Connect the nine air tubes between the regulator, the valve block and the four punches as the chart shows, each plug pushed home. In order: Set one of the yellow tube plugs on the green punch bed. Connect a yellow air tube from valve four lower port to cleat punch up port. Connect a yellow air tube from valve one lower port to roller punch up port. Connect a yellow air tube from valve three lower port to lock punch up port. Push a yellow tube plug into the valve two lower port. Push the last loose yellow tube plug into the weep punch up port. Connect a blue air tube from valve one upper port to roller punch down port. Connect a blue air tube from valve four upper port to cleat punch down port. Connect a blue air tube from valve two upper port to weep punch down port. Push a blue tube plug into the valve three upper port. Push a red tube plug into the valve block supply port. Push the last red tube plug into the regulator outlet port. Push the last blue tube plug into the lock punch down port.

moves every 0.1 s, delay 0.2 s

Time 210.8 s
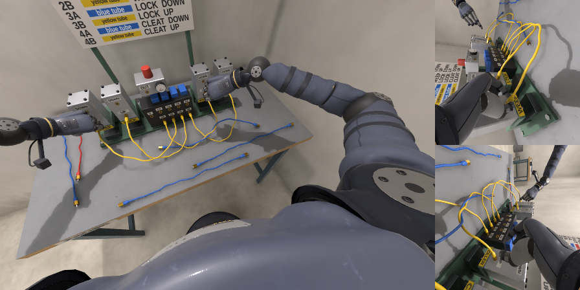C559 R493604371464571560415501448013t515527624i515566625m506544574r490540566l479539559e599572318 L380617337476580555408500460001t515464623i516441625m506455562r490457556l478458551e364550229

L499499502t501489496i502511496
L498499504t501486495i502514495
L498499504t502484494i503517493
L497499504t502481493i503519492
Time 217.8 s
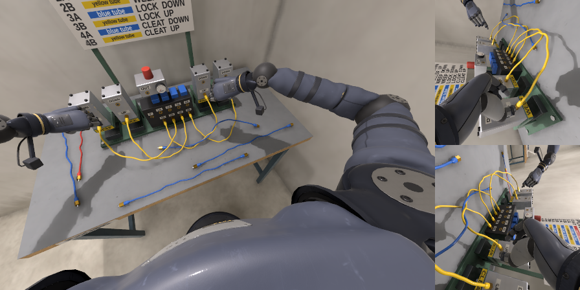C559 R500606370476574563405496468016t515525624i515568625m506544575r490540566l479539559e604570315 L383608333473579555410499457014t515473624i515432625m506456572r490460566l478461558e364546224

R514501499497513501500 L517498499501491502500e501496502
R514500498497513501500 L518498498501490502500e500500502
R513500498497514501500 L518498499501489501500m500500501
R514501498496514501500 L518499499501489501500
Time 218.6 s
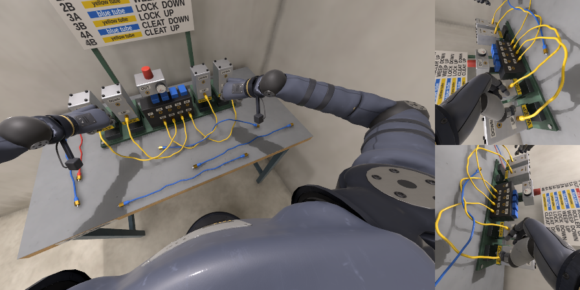C559 R513607369500580560401492510016t515525624i515568625m506544575r490540566l479539559e611570309 L398606331455576546426496433014t515473624i515432625m506457574r490460566l478461560e364544226

R513501500497514501500 L518498500501490502500
R513501500497513501500 L517498500501490502500
R514501500497513501500 L517498499501490501500
R514502500497514501500 L518499500501490501500
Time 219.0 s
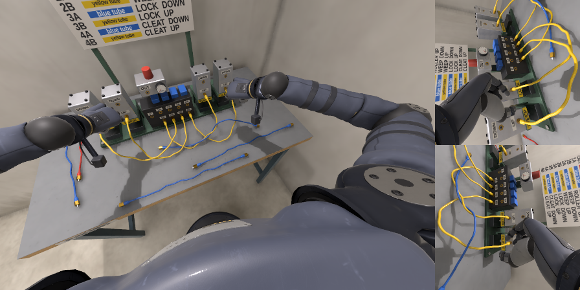C559 R519607369510582556404492528016t515525624i515568625m506544575r490540566l479539559e612571307 L404605331447574541436496423014t515473624i515432625m506457574r490460566l478461560e365546234

R513504500496514501500 L518501501501490502500e510498530
R512506500496513501500e500501500 L517504501501490502500
R512507500497513500500 L516506502501489502500
R512507500497513500500 L516508503501489502500
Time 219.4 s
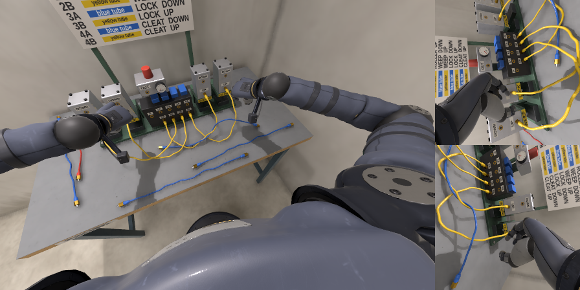C559 R526608369520586547414493550016t515525624i515568625m506544575r490540566l479539559e612571306 L412604331439572532450496413014t515473624i515432625m506457574r490460566l478461560e368546245

R511508500497513501500 L515511503501490502500
R511508501497514501500 L515511503501490502500
R511508501497514501500 L515512503501490502500
R512507501497513501500 L516511503501490502500
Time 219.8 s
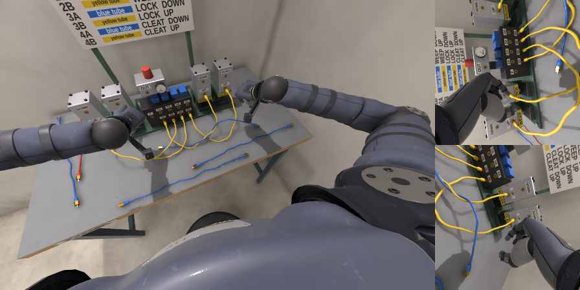C559 R531612369528588538426494566016t515525624i515568625m506544575r490540566l479539559e612572306 L419608332432570523465497406014t515473624i515432625m506457574r490460566l478461560e374548259

R512507501496513500500 L516510503501490502500
R512507501496513500500 L516510504501490502500e525505528
R512508501497514501500 L516510504501490502500e526503527
R512508500497514501500e498502502 L515509504501490502500
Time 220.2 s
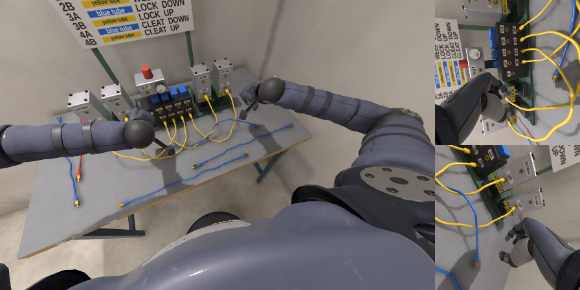C559 R537616369533590527441498581016t515525624i515568625m506544575r490540566l479539559e611574307 L425613333428568513480497402014t515473624i515432625m506457574r490460566l478461560e383553271

R513508500497513500500 L515510504501490502500
R513507501497513500500 L515510504501490502500
R513508500497513501500 L514511503501490502500
R513508500497513501500 L512513502501491501500
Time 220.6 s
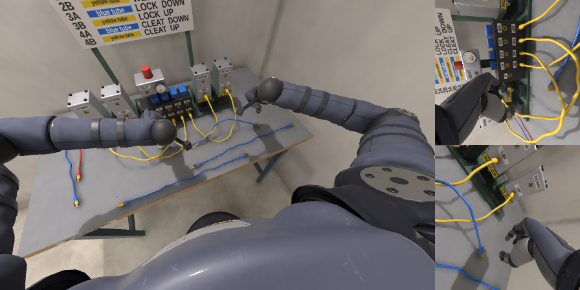C559 R543619369537592516459501591016t515525624i515568625m506544575r490540566l479539559e610575307 L432617335424565502495499400014t515473624i515432625m506457574r490460566l478461560e394556282

R512510500496514501500 L510515502500492501500
R508514500497513501500 L506517502500495501500
R504517501497511500500 L502520501
R500517500498508500500 L500518500
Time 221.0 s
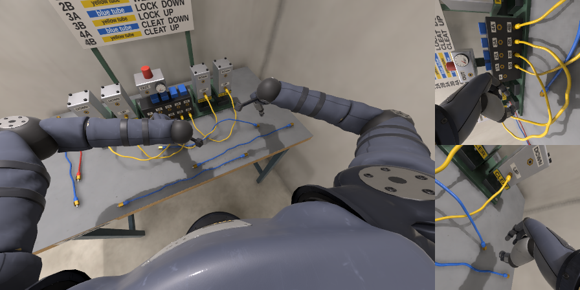C559 R548623369537593503478505597016t515525624i515568625m506544575r490540566l479539559e609577308 L437623336423564493509499400014t515473624i515432625m506457574r490460566l478461560e403563288

R499515500499506500500 L500513499
R500509499499504500500 L500507499
hold
hold
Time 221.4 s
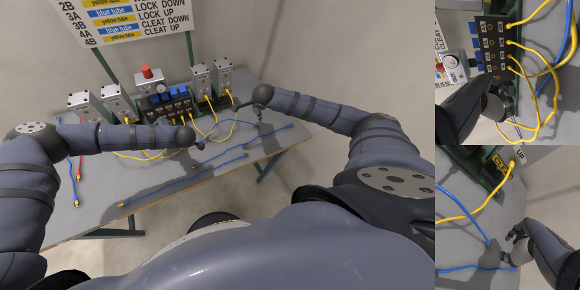C559 R549630369536593496490508599016t515525624i515568625m506544575r490540566l479539559e606580309 L437630335423564492509499400014t515473624i515432625m506457574r490460566l478461560e406568288

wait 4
L499500500
hold
hold
hold
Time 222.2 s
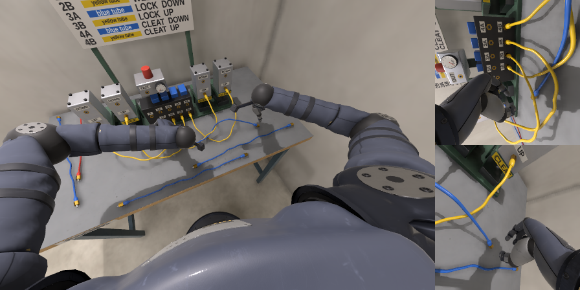C559 R549630368536593496490508599016t515525624i515568625m506544575r490540566l479539559e606581309 L437630336423564493509499400014t515473624i515432625m506457574r490460566l478461560e406568288

R500502501 L500502500
R500505501 L499505501
R500509500 L499509501
R500511500 L499511501
R500512501 L498513500501499499500
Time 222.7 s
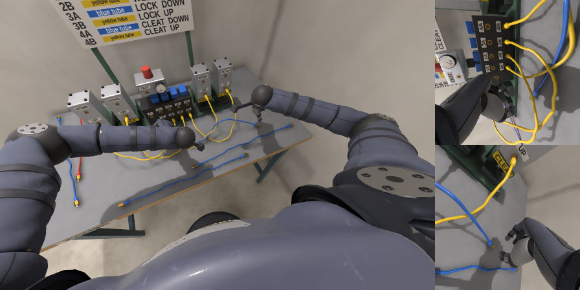C559 R549632369536593496490509599016t515525624i515568625m506544575r490540566l479539559e605581309 L436632336423564493509500400014t515473624i515432625m506457574r490460566l478461560e406569288

R499512500501499499500 L498515500e502505500
R498512500 L498516500
R499512501 L499515500
R500513501 L501514499
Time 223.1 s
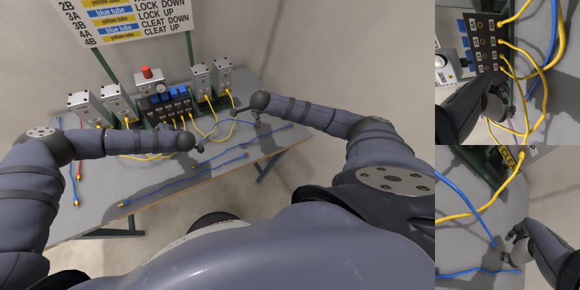C559 R548637369537593497490508599016t515525624i515568625m506544575r490540566l479539559e605583308 L436638336424565493510500400014t515473624i515432625m506457574r490460566l478461560e407571288

R500513500 L502514499
R500512500 L502513500
R500510500 L502513500
R500508500 L501510500
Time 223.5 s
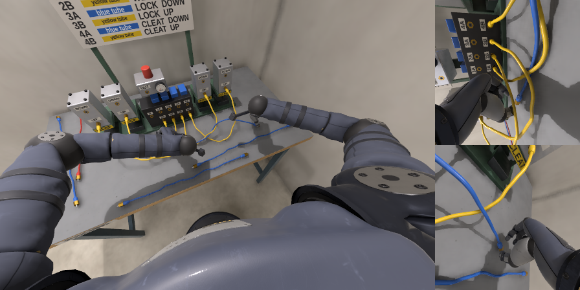C559 R548642369537593497490508599016t515525624i515568625m506544575r490540566l479539559e604585308 L436644336424564492510500401014t515473624i515432625m506457574r490460566l478461560e408575287

R500506500 L500507500
hold
Lt500500501
hold
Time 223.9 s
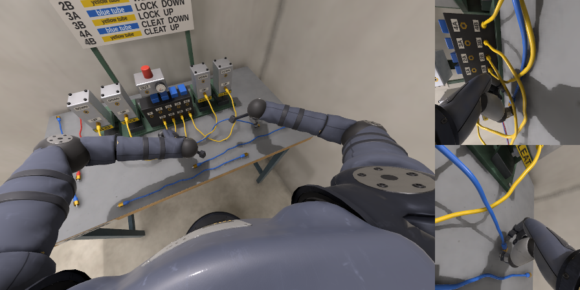C559 R548646369537593497490508599016t515525624i515568625m506544575r490540566l479539559e603587307 L436648336424564492510500401014t515473624i515432625m506457574r490460566l478461560e410578287

hold
L500503499
L500504498t499501500
hold
L500501499
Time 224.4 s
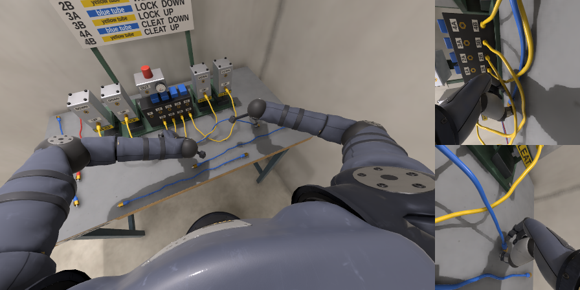C559 R548646369537593497490508599016t515525624i515568625m506544575r490540566l479539559e603587307 L437648336424565493510500401013t515473625i515432625m506457574r490460566l478461560e410578287

Lt501502500
hold
Rt501505500i500496500 Lt501495500i500504500
Rt501511500i501489500 Li501511500
Rt501505499i501495499m500500499 Lt501494500
Rt500501500i500497500 Lt501495500i501507500
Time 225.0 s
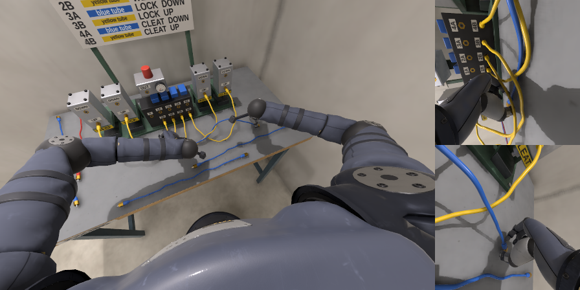C559 R548646369537593497490508599012t515528624i515566626m506544575r490540566l479539559e603587307 L437649336424565493510500401011t514471625i515434625m506457574r490460566l478461560e410578287

Rt500503500i500497500 Lt501495500i501505500
Rt500502500 Lt501495499i501508498l501500499
Rt500504500m500500501 Lt502487496i503516495m500500497r500500498l501500498
Rt500504499i501494498m500499500 Lt502483494i504521493r500500497l501500497
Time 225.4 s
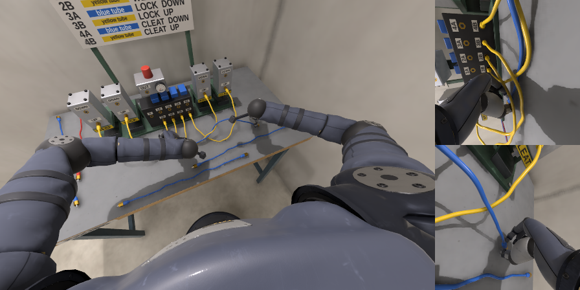C559 R548646369537593497490508599004t515533624i516560626m506544574r490540566l479539559e603587307 L437649336424565493510501401004t515467625i515439627m506457574r490460566l478461560e410578287

Rt501512496i502487495m500500497r500500498l500500498 Lt502487496i503517495m500500497r500500497
Rt502519493i503481492r500500497l501500497 Lt501490497i502514495m500500497r500500497l501500497
Rm500500497 Lt501493498i501512496m500500497r500500497
Rt501519493i503482493m500500497r500500497l501501497 Lt501494499i501510497m500500497r500500497l500500498
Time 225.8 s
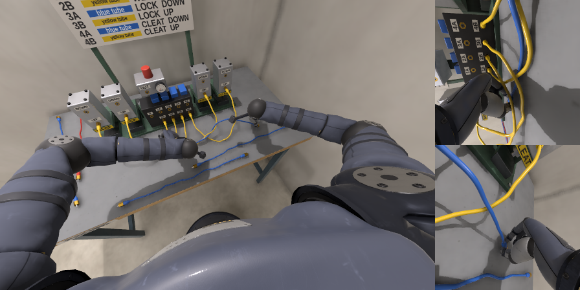C559 R548646369537593497490508599001t516534624i516557625m506544572r490540564l479539558e603587307 L437648336424564493510501401000t515464624i516442627m506456571r490460563l479461557e410578287

Rm500500497r500500497 Lt500495499i501508498m500500497r500499497l500499498
Rm500500497l500500498 Lt501496499i501507498r500499499
Rt502519493m500500497r500500497l500500498 Lm500499500r500499500l500499500
Lt501496499i501506498m500500502r500499502l500500502
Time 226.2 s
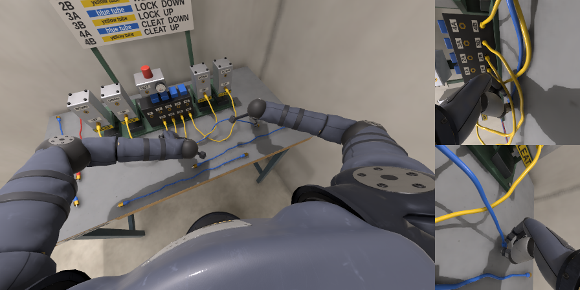C559 R548646369537593497490508599001t515535624i516557625m506544569r490540561l479540555e603587307 L437648336424564493510501400001t514465625i516442627m506456567r490460560l479460554e410578287

Rm500500497r500501497l500501498 Lm500500503r500500502
Lt501497499m500501503r500500502l500501502
Rt502518493m500500497l500501498 Li501506499r500500502l500501502
Rr499501499 Lt500495499i501507498m500500502r500500502
R499498500500500499500 L500500500t501489497i502513496m500500501r500500501
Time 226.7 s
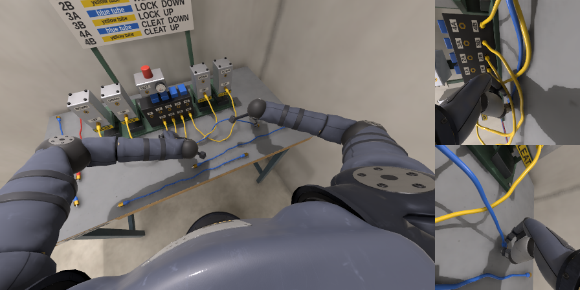C559 R548646369537593497490508599001t515535624i516557625m506544565r491541557l479541552e603587307 L437648336424564493510501400001t515465625i516442626m506457570r490459562l479460556e410578287

R499496500501500498500 L499498500t502482494i504520492m500500498r500500498l500499498
R498494499501499498500m500501499r500502499l500501500e499495503 L499496500t502478492i504524490m500500497l501499498
R497492498501498497500 L499494500t502485495i502517493m500500497r500500497l501499498
R498490498501498497500 L499493501t502487496i500515494m500500497r500500497l501499498
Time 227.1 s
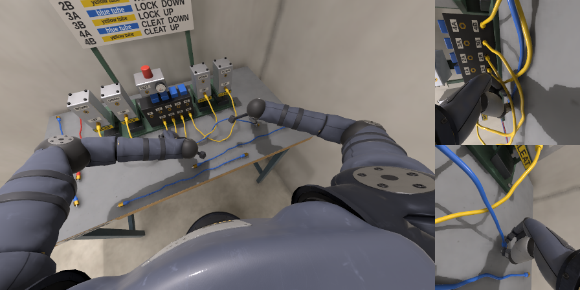C559 R548645369539592497490507599001t515535624i516557625m506544563r490542556l479541551e603587308 L437648336424564493510500400000t515465625i517443626m506457571r490459563l479461557e410578287

R497489499501498497500 L498492502t503490497i500512496m500500497l500500498
R498488499501498496500 L498491501m500500497r500499497l500500498
R497488498502498496500 L499490501m500500497l500500498
R497488498502498496500 L499490501m500499498r499499498
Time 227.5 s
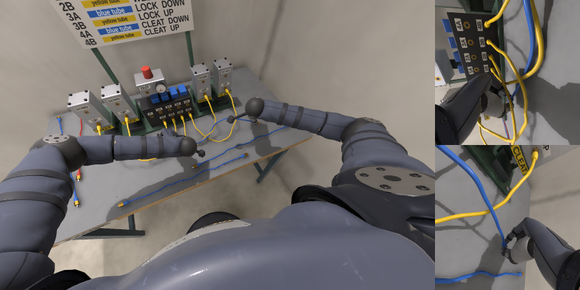C559 R547641369543590500487506599001t515535624i516557625m506545563r490543556l478542551e602585309 L436645336424565493510500400000t514465624i517443626m506456566r490459559l479460554e409577287

R498488498501498496500 L499491501
R498489499501498497500 L499491501m500499499r499499499l500499499e499492502
R498491499501498497500 L499492501
R498493499 L499494501
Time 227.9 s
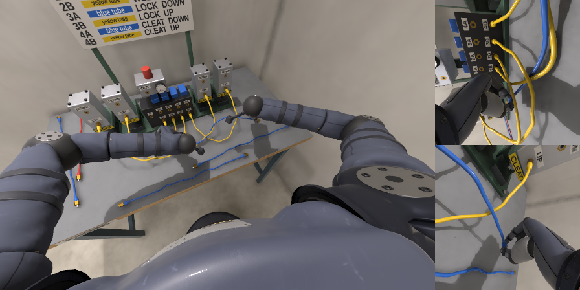C559 R547635368548587504484505599001t515535624i516557625m506545563r490543556l478542551e602584310 L436641337424565493510500400000t514465625i517443626m506456564r490458557l479459552e408575287

R497495499501499498500 L499496500
L499498500
R499499500500500500500
hold
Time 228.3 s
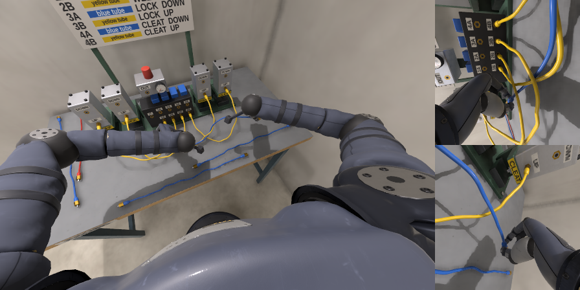C559 R546633368551586506482504598001t515535624i516557625m506545563r490543556l478542551e601584311 L435639337424565493510500400001t514465625i517443626m507455563r490458556l478458551e407572287

hold
R499499499500498500500t503519493i504480492 L500499501500501500500
R497497499501496499500t503520492i504479491 L500499501500503500500t502488496i501513495r500499499
R495495499501494499500 L499498501500504500500
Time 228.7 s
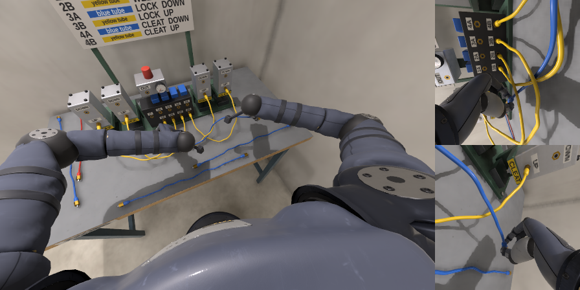C559 R546632368551586506482504598001t515535624i516557625m506545563r490543556l478542551e601584311 L435639337424565493510500400001t514465625i517443626m507455563r490458556l478458551e407572287

R494494499501493499500t504520492i499479490 L499497501500505499500
R493493500502491498500 L500496502500506499500t503487496
R492493500502490498500 L500495502500507499500
R492492499502490498500 L499495502500507499500
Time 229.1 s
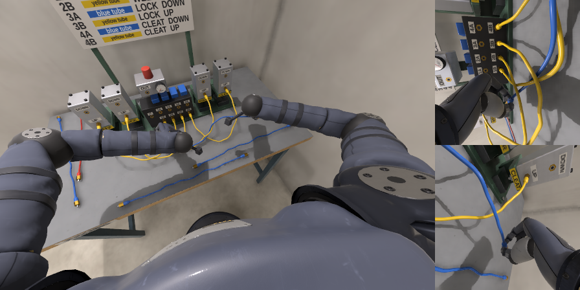C559 R543630368551585512473503596001t515535624i516557625m506545562r490543556l478542551e601583311 L435638338424565498503500400001t513466625i516444626m507455563r490457556l478458551e405571287

R491491498502490498500 L499495502500507499500
R491491499502490498500 L499495502500507499500
R492492500502490499500 L499496502500507500500
R493492500502490499500 L500496502500507500500
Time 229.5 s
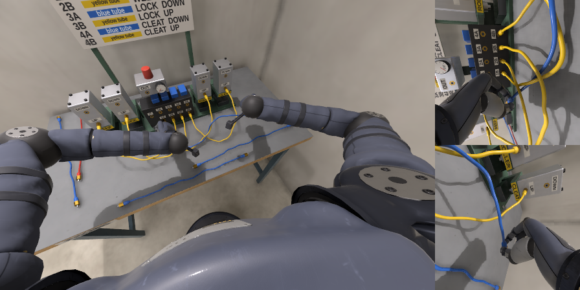C559 R540627368552583522460501592001t516535624i516557625m506545562r490543556l478542551e602582311 L435636339425566505494500400001t514466625i516444626m507455563r490457556l478458551e402568285

R493493499502490498500 L499496502500507499500
R493493498502490498500 L498496503500507499500e492490497
R492492497502490498500e505493500 L498496503500507499500
R492492498502490498500 L499496503500507499500
